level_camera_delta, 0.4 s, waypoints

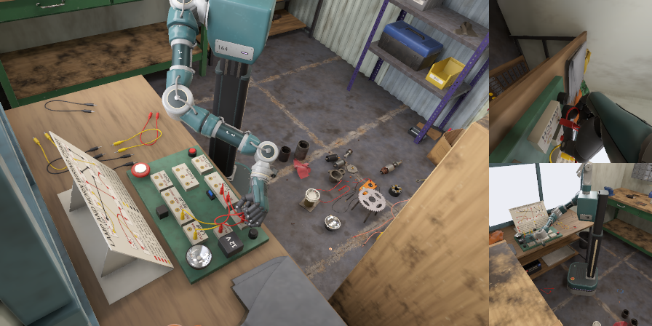R 119 948 615, -66 60 -44, 56 0 -83, 9, tips 18 30 107, 18 64 108, 6 44 74, -10 40 66, -21 39 60. Base. Camera 1791, 10 74 67, 99 -14 0

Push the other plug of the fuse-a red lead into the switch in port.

R500500500500500500492t500505500i501495500m500499500r500500500l500500500 B500500500
